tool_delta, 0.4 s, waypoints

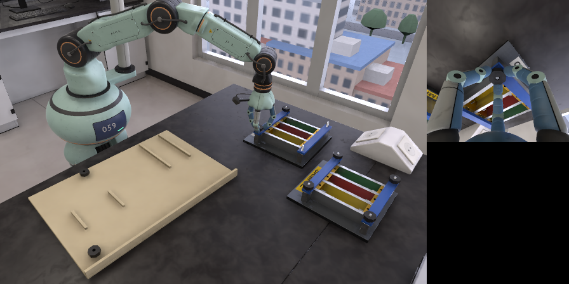R 167 650 1013, 0 100 0, 37 0 93, 25, tips 0 -21 146, 17 10 146, -18 11 146. Base. Camera 733, 0 58 82, 100 0 0

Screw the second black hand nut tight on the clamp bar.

R501500500499501603485t500509497i486494493m512492494 B500500500
